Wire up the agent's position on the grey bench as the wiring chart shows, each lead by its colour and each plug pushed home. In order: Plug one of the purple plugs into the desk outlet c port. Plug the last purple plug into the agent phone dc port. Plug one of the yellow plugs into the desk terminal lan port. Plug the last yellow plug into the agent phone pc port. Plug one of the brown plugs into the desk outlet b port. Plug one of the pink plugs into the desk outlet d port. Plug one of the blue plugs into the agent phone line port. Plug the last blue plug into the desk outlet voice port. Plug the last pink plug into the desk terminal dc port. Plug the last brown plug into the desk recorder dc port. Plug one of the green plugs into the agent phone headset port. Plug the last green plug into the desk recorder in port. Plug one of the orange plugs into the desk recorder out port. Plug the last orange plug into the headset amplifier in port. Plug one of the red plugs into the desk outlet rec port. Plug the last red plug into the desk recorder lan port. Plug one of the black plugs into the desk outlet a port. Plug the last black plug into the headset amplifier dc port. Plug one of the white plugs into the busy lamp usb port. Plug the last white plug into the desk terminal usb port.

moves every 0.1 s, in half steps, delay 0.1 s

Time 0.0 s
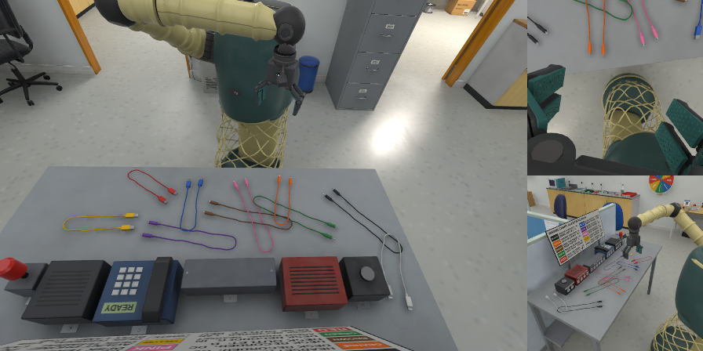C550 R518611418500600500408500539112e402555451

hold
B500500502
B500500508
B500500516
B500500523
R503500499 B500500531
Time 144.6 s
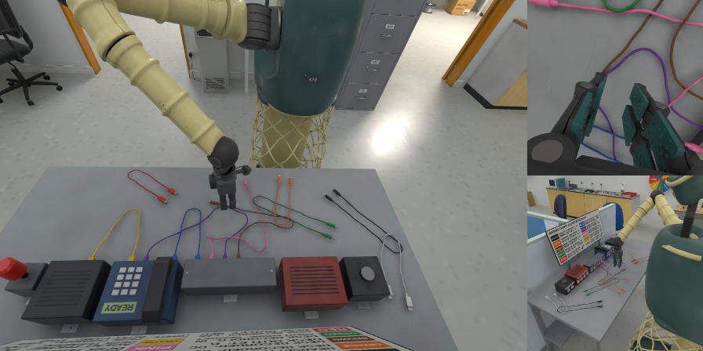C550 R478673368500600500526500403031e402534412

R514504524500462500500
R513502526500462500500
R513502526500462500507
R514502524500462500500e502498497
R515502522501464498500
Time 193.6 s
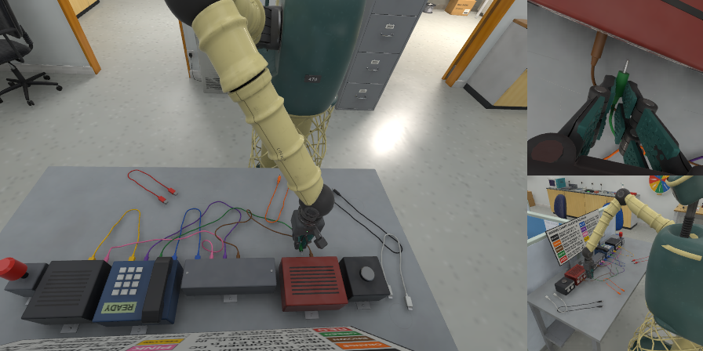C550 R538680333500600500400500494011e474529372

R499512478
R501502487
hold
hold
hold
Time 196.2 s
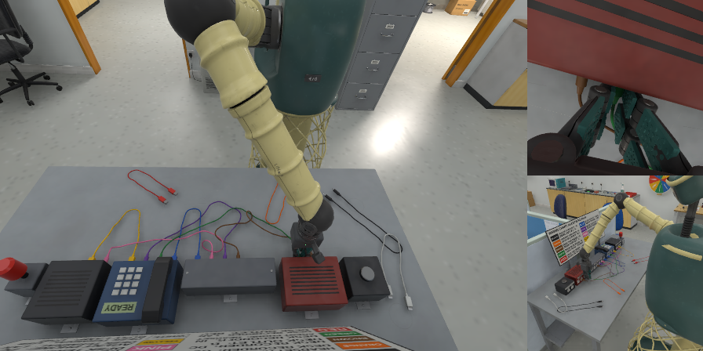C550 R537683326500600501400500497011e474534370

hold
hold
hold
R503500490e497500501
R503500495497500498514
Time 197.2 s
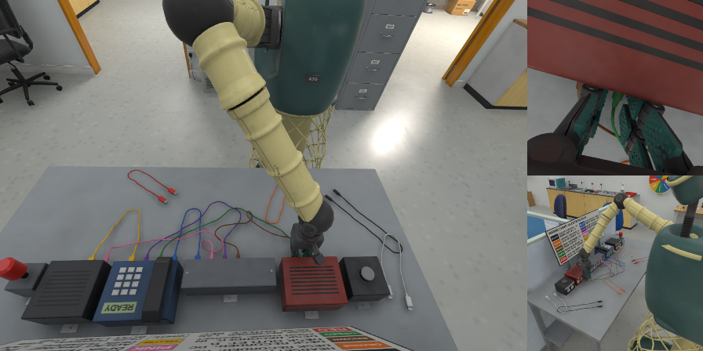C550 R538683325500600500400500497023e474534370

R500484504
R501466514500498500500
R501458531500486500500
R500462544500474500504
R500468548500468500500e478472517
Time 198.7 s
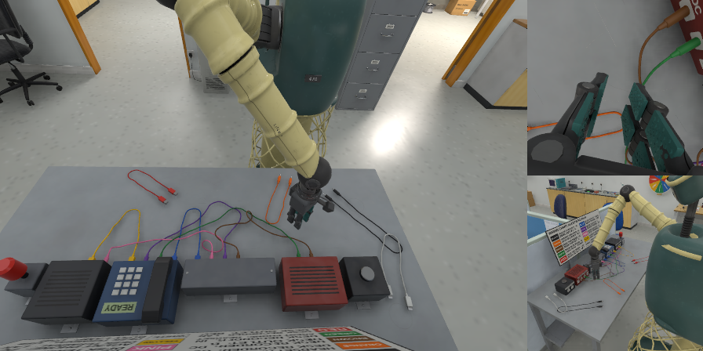C550 R538671352500600500432500427024e464522378

R502502529500464500500
R502502529502464501500e491506499
R501502531502462501500
R498504531500462500500
R501502531500464500500
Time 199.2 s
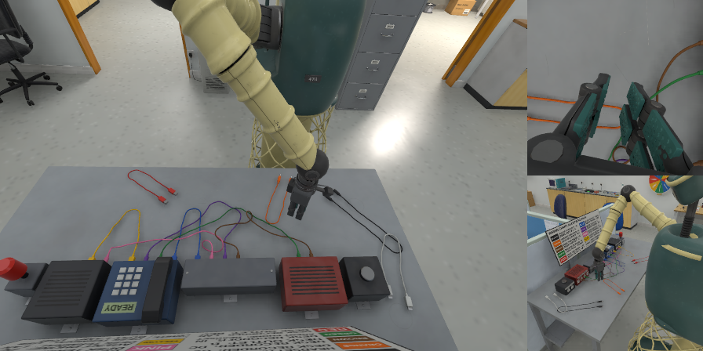C550 R537672360500600500462500408025e463522378

R503502530500464500500e493504500
R504504528500464500500
R502506529501464498500
R500502528500464500504
R501502531500464500500e498502499
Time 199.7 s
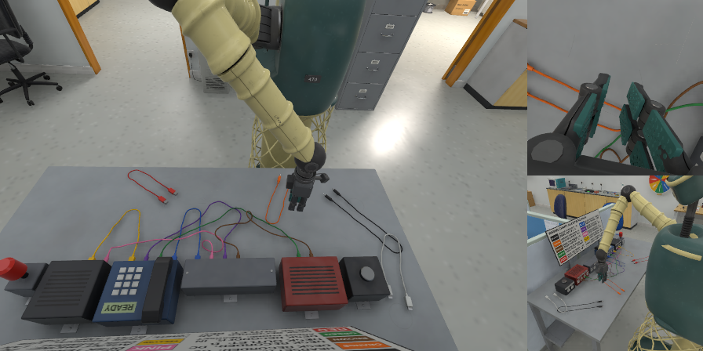C550 R538673368500600500495500400029e463522378

R501504531500464500497
R500508532500464500500
R500506532500464500500
R501504531502464501500e503502499
R501504531502462501500
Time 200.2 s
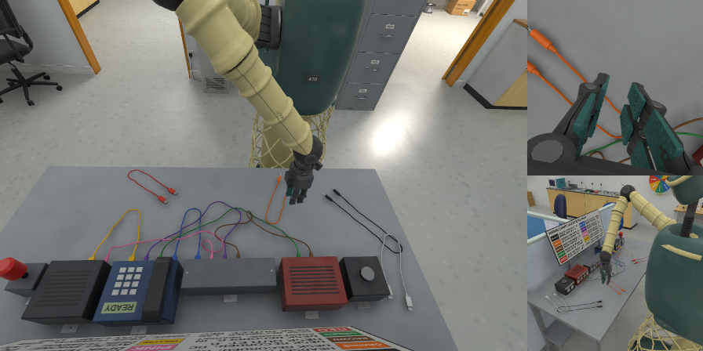C550 R538674376500600500530500404026e464522378

R502504532500462500500
R501502533500464500500
R501502533500464500500e505500499
R501504531500464500500
R499506530500464500500
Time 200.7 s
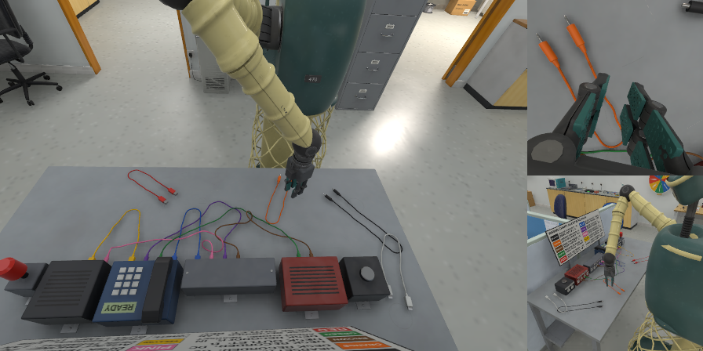C550 R538675385500600500561500421026e466521377

R498504527500464500500
R501502531500464500500e510498499
R502502532500464500500
R501502533502464501500
R502502532502464501500
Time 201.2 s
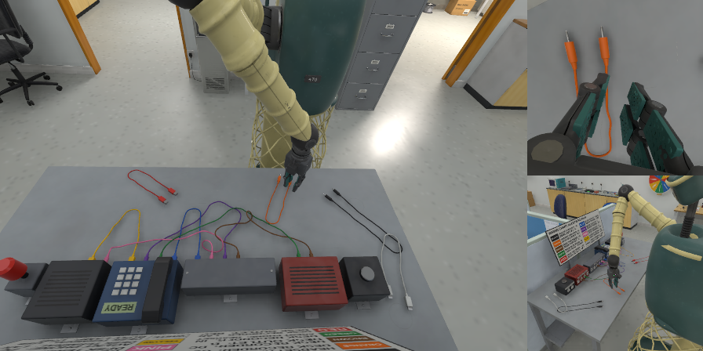C550 R538676393500600500584500446026e471520377

R505502531500464500500e518498497
R503502530500464500500
R501510526501468498500
R501520522501474498500
R502526513500484500500
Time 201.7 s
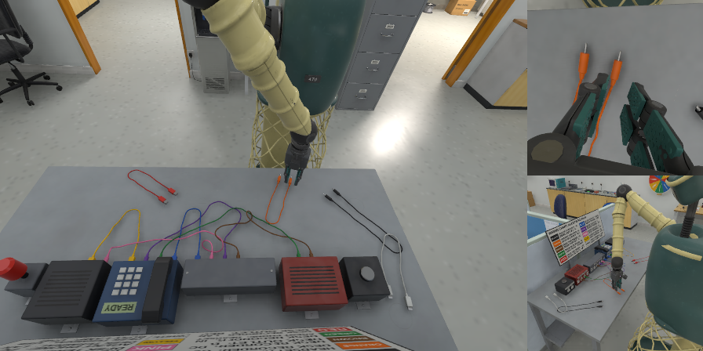C550 R538679401500600500597500475026e476521375

R501526503
R500518500
hold
hold
hold
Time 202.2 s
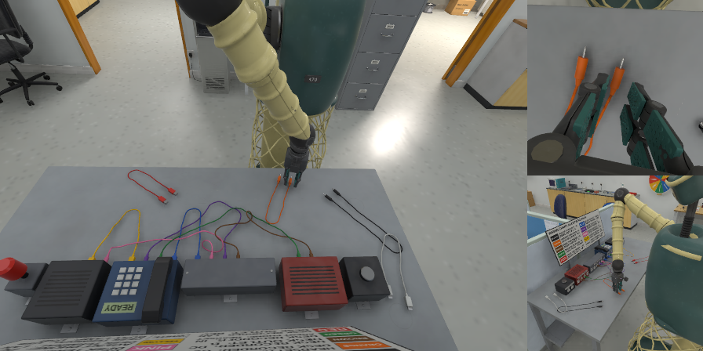C550 R538683401500600500597500477026e478525373

R499506502500502500500
R496514502
R496522502500502500500
R499526502e495534485
R500524500
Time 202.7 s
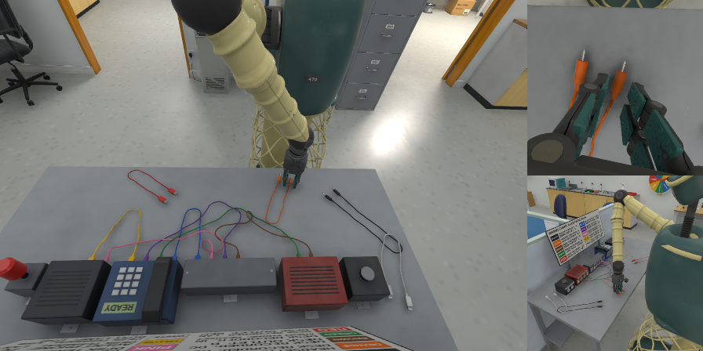C550 R538687401500600500597500476026e477530371

R499516497
hold
hold
R500500500500500500474
hold
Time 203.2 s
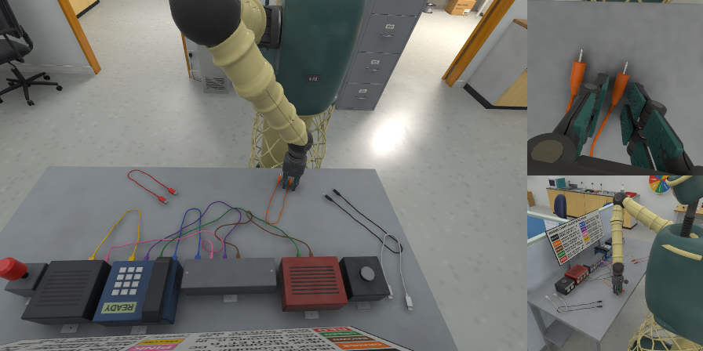C550 R538689401500600500597500476019e477532370

hold
hold
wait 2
R505486499500506500500
R510470494500514500500
R520464486500524500500
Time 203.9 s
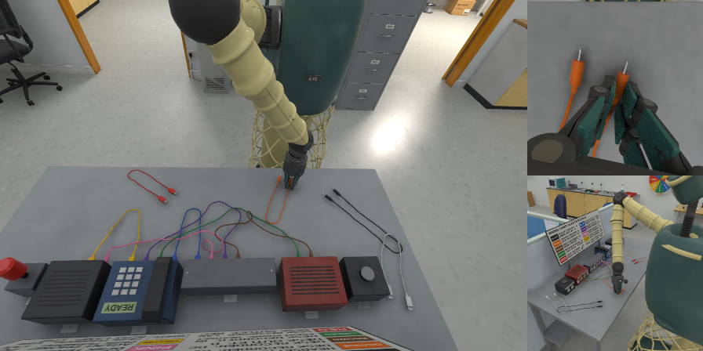C550 R538686400500600500596500471011e476530371

R527466478500532500500
R530476473502536501500e497490505
R531488474500538500500
R531492474500538500500
R533492475500538500500
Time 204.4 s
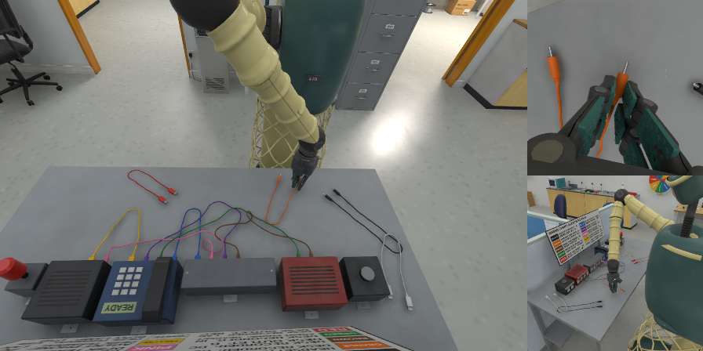C550 R546680394500600500581500441011e477527372

R531492474500538500500e505508496
R528494477500536500500
R525496473498536499500
R524496470498538499500e502510497
R523494469500538500500
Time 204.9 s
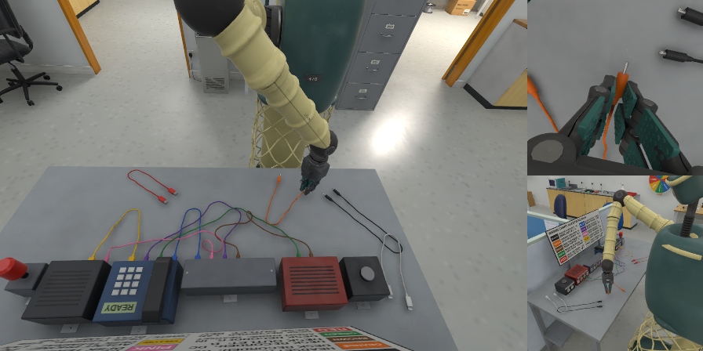C550 R554679386500600500555500416011e478529371

R521496473500536500500
R520498470500538500500
R517500471500538500500e500510496
R516498468500536500500
R516498465498536499500
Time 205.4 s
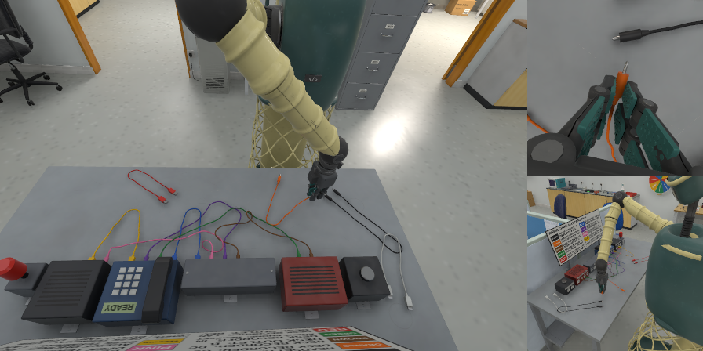C550 R559678378500600501522501403011e479531370

R518496464498538499500e506506497
R519498467500538500500
R516498468500538500500
R512500468500536500500e505506499
R509500468500536500500
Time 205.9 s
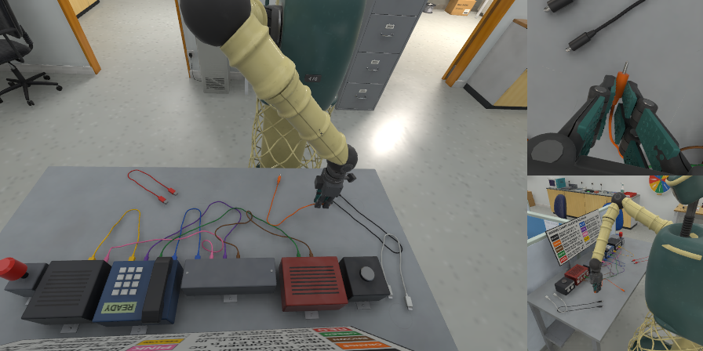C550 R563678369500600500487500401011e481532369

R507502469500538500500
R504502470498538499500e504504498
R503500471500538500500
R501500470500538500500
R499502469499536502500e501504498
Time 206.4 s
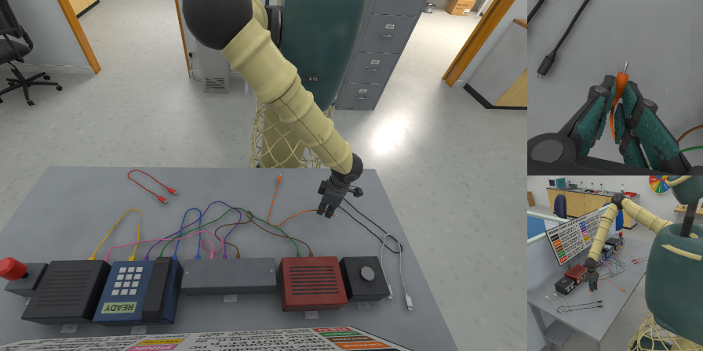C550 R565678361500600501453501412011e482533369

R497502470499536502500
R495502474500538500500
R495502474498538499500
R496502472498536499500e500502500
R496500475500536500500
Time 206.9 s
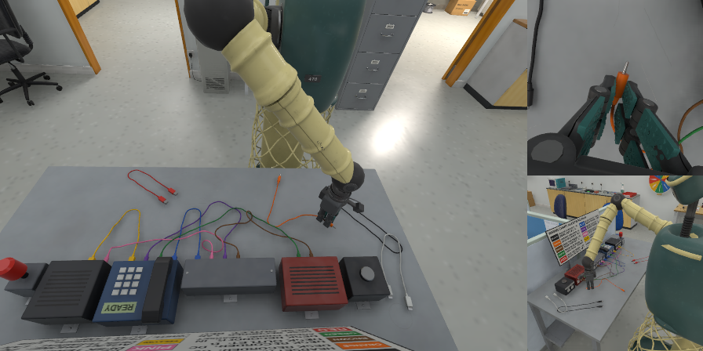C550 R563679353500600500425500434011e482534369

R495502474500538500500
R494500471500538500500
R496502472500538500500e499504497
R494502466500538500500
R491506464500538500500
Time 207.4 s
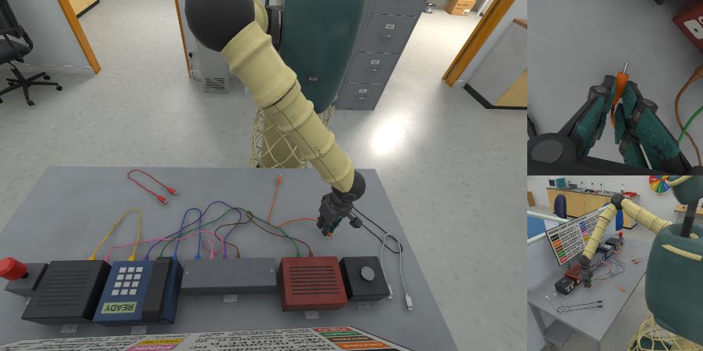C550 R562680345500600500406500465011e482534368

R489508463500536500500
R489508463499536502500e501510498
R489510459497532501500
R491512460498526499500
R495506465500514500500
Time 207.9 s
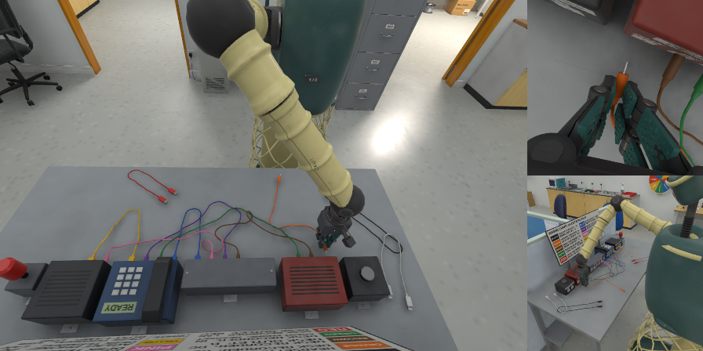C550 R559682334500600500400500495011e483537368

R498504471
R500500484
hold
hold
hold
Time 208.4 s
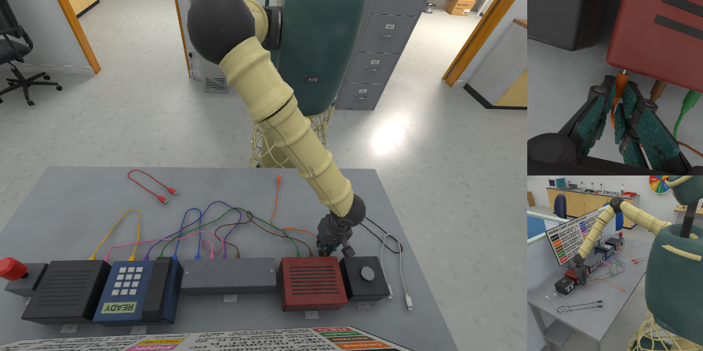C550 R558683330500600500400500497011e483539367

R502500501500502500500
hold
hold
R498500499
R497502498
R497502498
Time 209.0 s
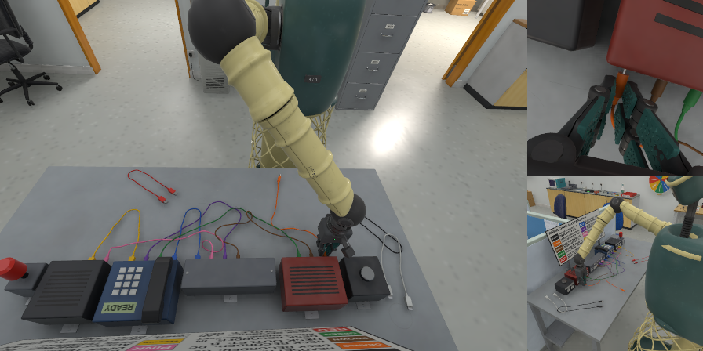C550 R558683330500600500400500498011e483539367

R498502496
R499502495
R499502490500500500500
R500504488
R501504487
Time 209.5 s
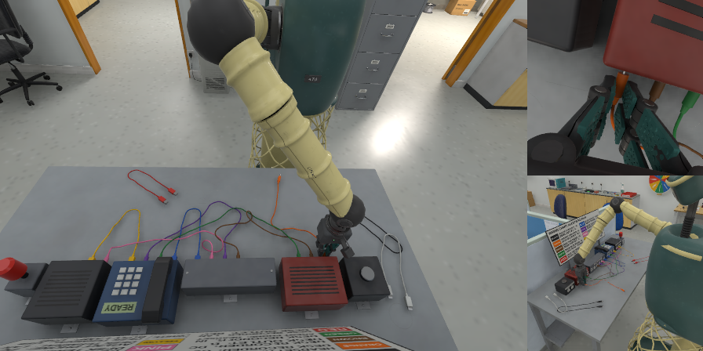C550 R558683330500600500400500497011e483540367

hold
hold
hold
R499502497
R500502493
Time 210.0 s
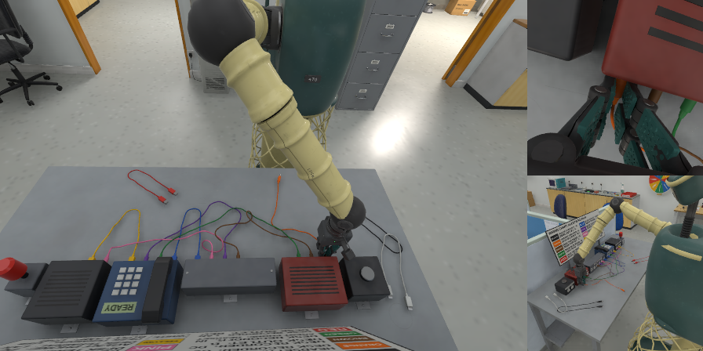C550 R558683328500600500400500497011e483540367

R501502491
R501500491
R500502488e495510497
R501502487
R499502486
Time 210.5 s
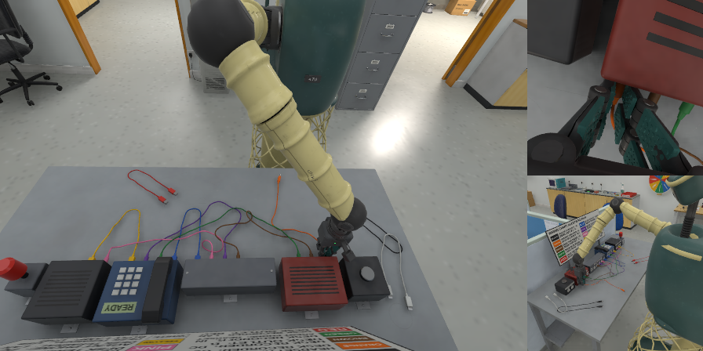C550 R558683327500600501400500497011e482541366

R499502486
R501502487
R500502484
hold
hold
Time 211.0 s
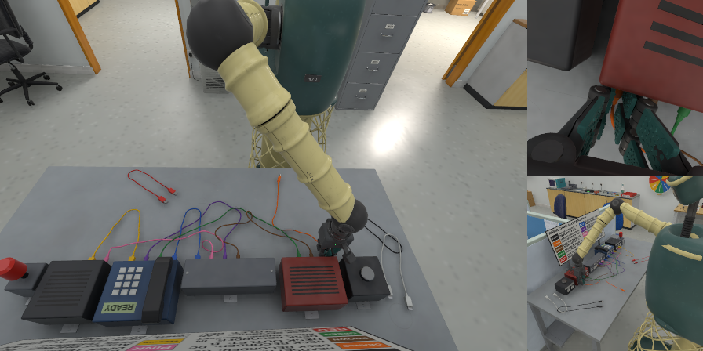C550 R558683327500600501400500497011e482542366

hold
R501502491
R499502497497500501515
R499502497498500499512
R499502497498500499500
hold
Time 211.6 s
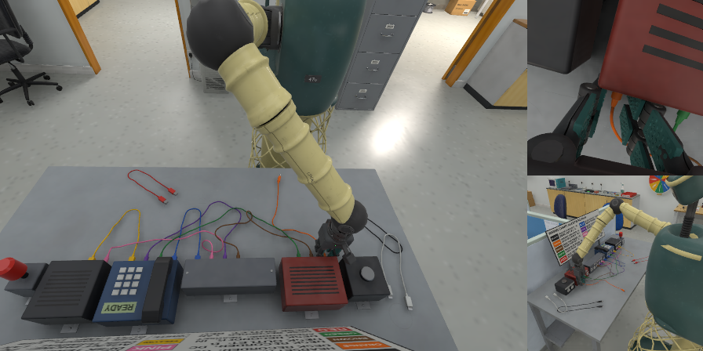C550 R558683326500600501400500497023e482542366

hold
hold
hold
R500482504
R500466512500498500500
R497460526500486500500e480472511
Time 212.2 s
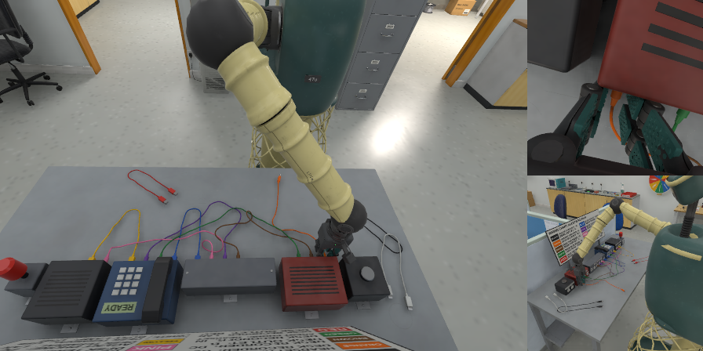C550 R558681327500600500400500497023e482538367

R491466539500474500504
R488474544500468500500
R488478544500466500500
R488482544502464501500e471486511
R486488543502462501500
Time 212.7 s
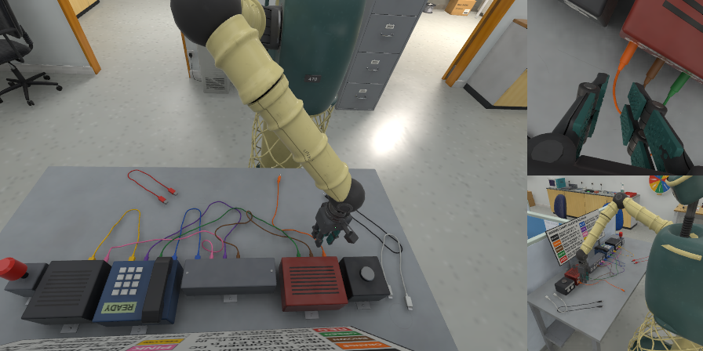C550 R555673337500600500404500471027e475531371

R486494540500462500500
R485498538500464500500
R485500538502464501503e475500504
R487500534502464501500
R485502530500464500500
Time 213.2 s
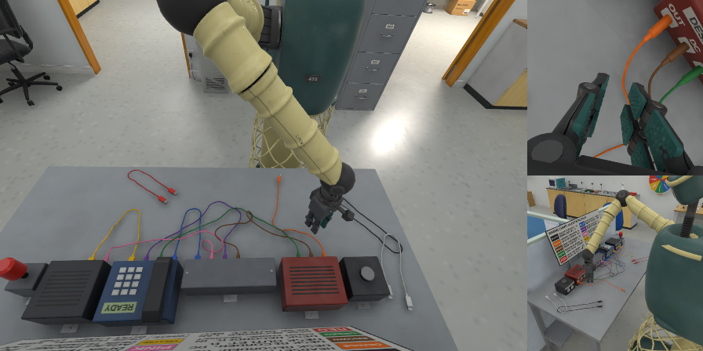C550 R552672348500600500420500440030e469530373

R485504530500464500495e478502506
R489502531500462500500
R490502529500462500500
R487502530502464501500
R486502531502464501500e482504503
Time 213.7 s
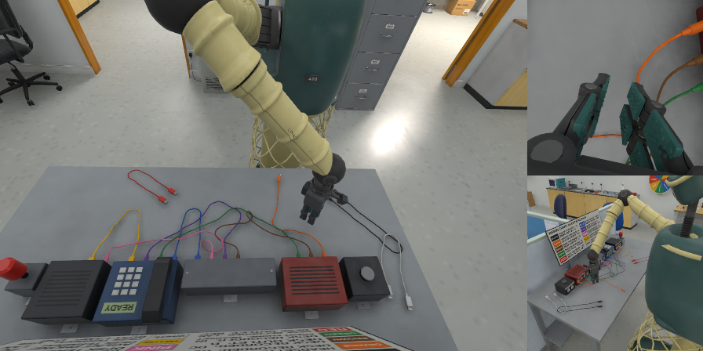C550 R548673356500600500446500416025e465529374

R486502531500464500500
R486502531500464500500
R488502532500464500500
R491504532500464500500e486502504
R488504532500464500500
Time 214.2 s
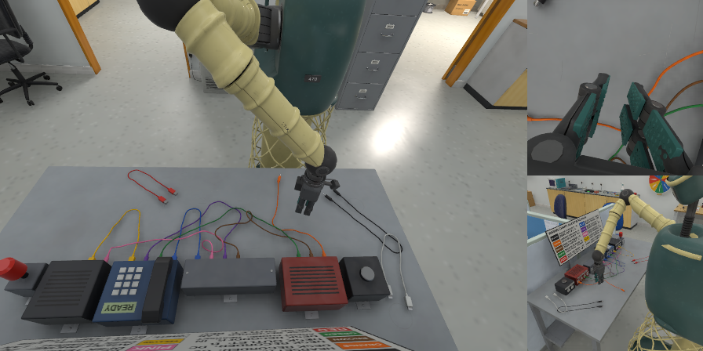C550 R544673365500600500478500402025e461529375

R485504533502464501500
R486502531502464501500
R488504532500462500500e487502502
R487506534500462500500
R484506535500464500504
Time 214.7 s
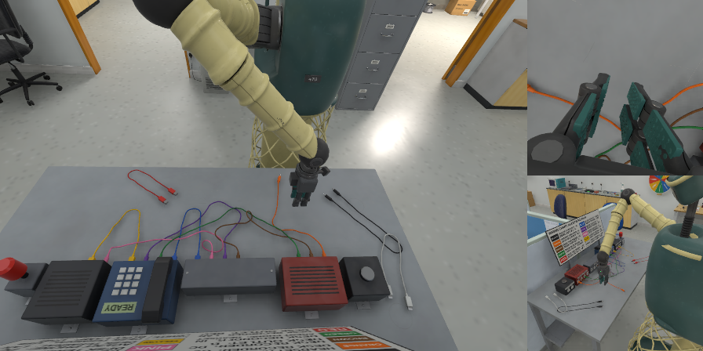C550 R540674374500600500513500401025e458529376

R486504531500464500500
R489504531500464500500e494500503
R487504530502464501497
R485504530502464501500
R486502531500464500500
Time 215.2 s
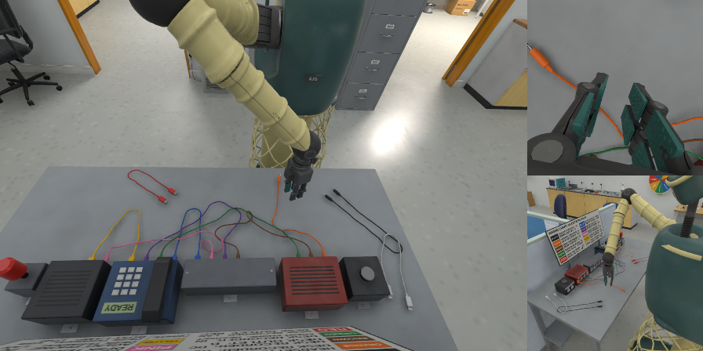C550 R536676382500600500546500411026e457527377

R487502534500462500500e495496504
R485500533500464500500
R484500532500464500500
R486500531500464500500
R488502532500464500500e502494501
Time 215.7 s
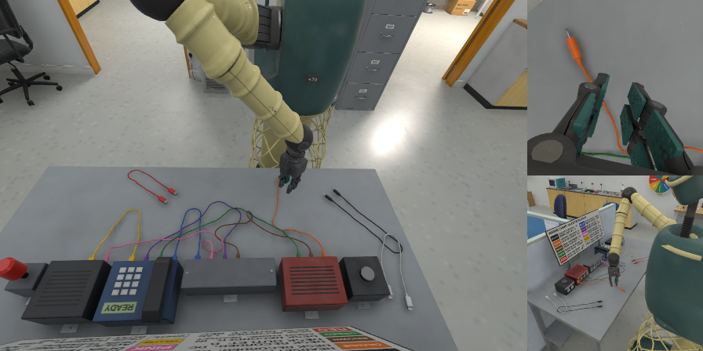C550 R532676391500600500574500433026e457525378

R489502535502464501500
R487504534502464501500
R488504532500464500500e507496500
R488506532500464500500
R487512530500468500500
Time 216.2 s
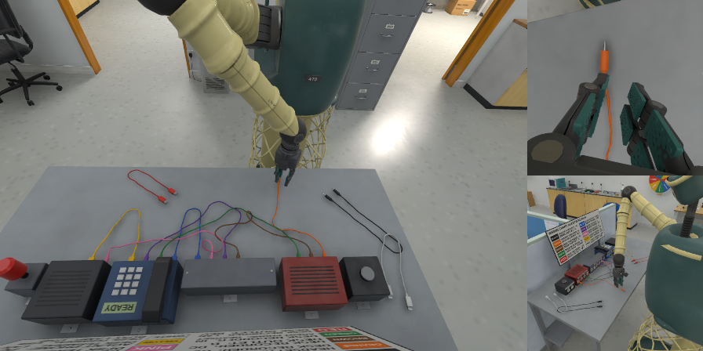C550 R529677400500600500592500462026e459524378

R489518523500474500500
R492524514500484500500e500524488
R495526504
R497518501
hold
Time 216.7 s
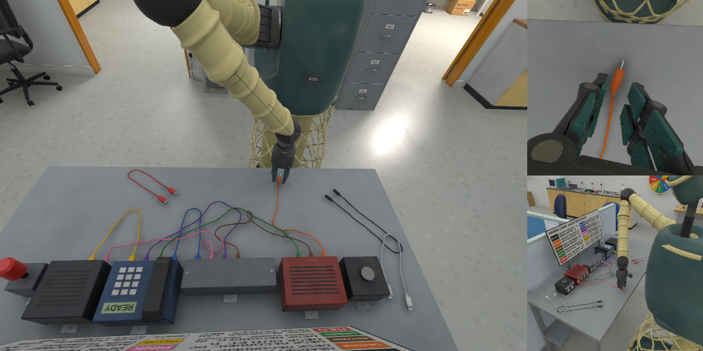C550 R526683404500600500597500477026e460529375

hold
hold
R503506499
R502514497
R501524498500502500500
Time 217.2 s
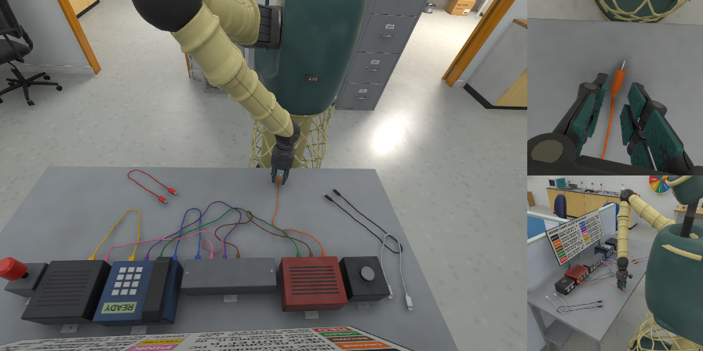C550 R526684404500600500597500477026e460531375

R500528500
R499524502
R498512499
R500506500
R500502500500500500490
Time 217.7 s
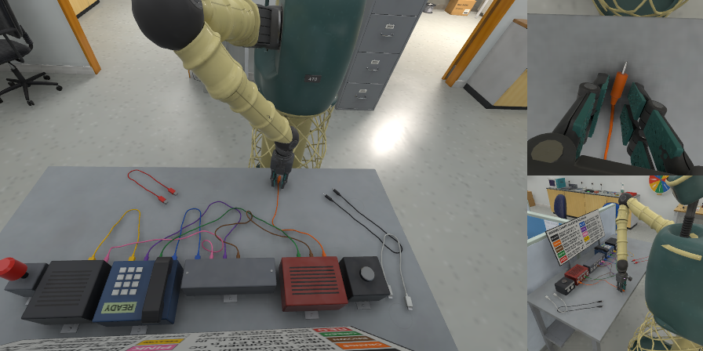C550 R526689404500600500597500476026e460536373

R500502500500500500473
hold
hold
hold
hold
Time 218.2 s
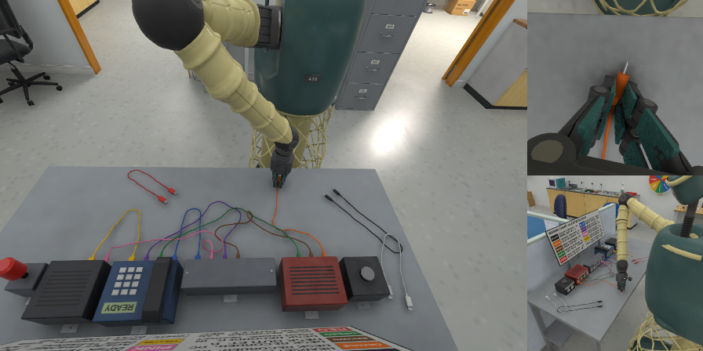C550 R526689404500600500597500476011e460536373

R506486497500506500500
R511472493500514500500e497478510
R522464485500524500500
R534464478500532500500
R539474477502536501500e508492502
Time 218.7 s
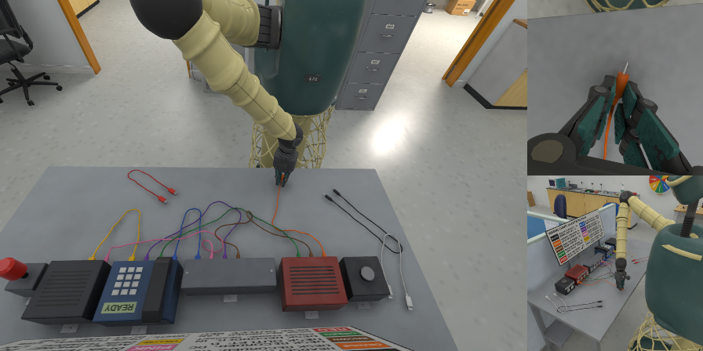C550 R531682401500600500592500460011e460531374

R538488478500536500500
R538492478500538500500
R540492479500538500500
R540494479500536500500
R538494478498536499500e507514492
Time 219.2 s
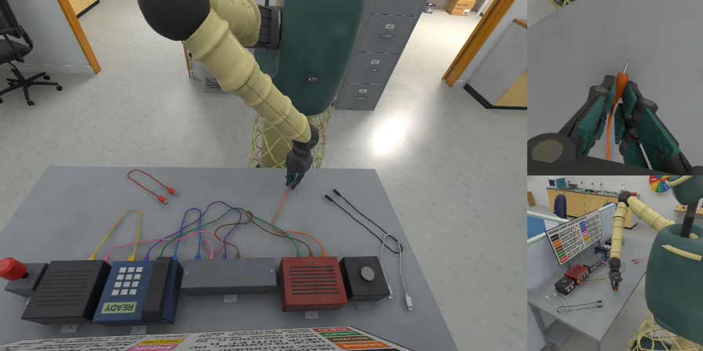C550 R541680395499600500572501431011e464533373

R535492476499538497500
R531492474501538498500
R532494473500538500500
R532498473500538500500e515512490
R531500472500536500500
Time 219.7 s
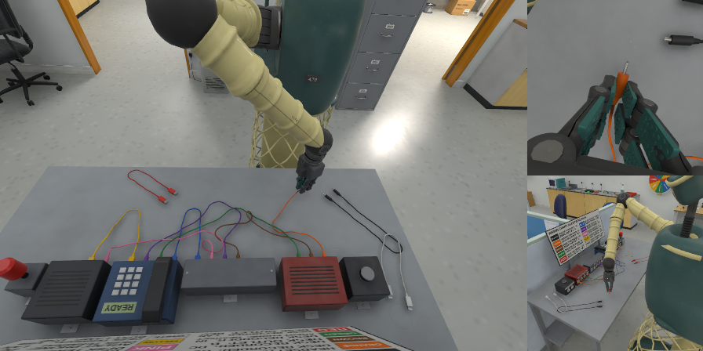C550 R551678388500600501543501410011e467535371

R528500468498536499500e513512494
R528498468498538499500
R529496471500538500500
R529498471500536500500e513512494
R525502468500536500500
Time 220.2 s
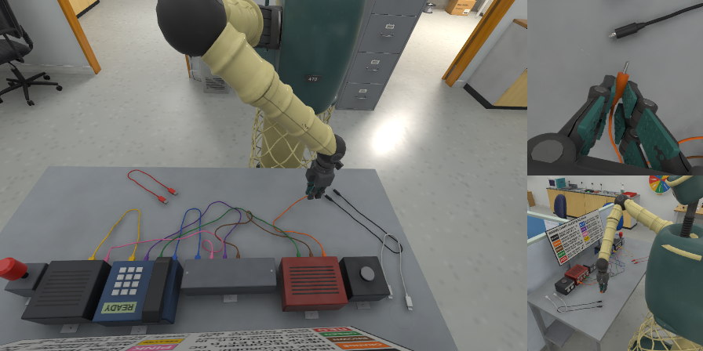C550 R558678379500600500509500400011e471538369

R526502467500538500500
R528500468500538500500e518508492
R527500470498538499500
R524500467498538499500e514508496
R519502467500538500500
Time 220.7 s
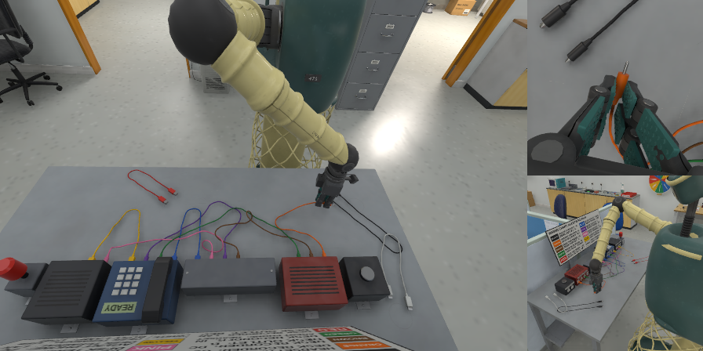C550 R565678370500600500473500404011e476540368

R518502464500538500500e512510495
R518498464500536500500
R517498466500536500500
R515500467497538501500e511506497
R513502466498538499500
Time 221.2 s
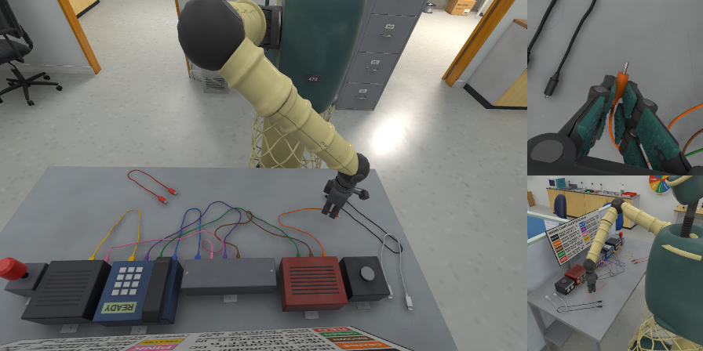C550 R570679361500600500441500419011e479542366

R513500466500538500500
R513498466500538500500
R515500467500536500500
R515502467500536500500e512510495
R513502466500538500500
